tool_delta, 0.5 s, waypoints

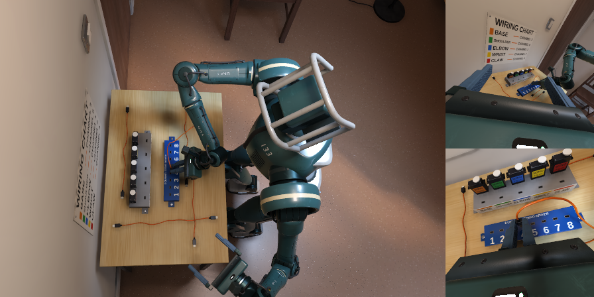R 3 1432 454, -71 71 -2, -3 0 100, 12. L 108 1200 121, -74 12 66, 65 -10 75, 110. Base. Camera 1505, 12 93 35, 99 -13 0

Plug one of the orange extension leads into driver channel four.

R492500507502502498489 L500500500 B500500500
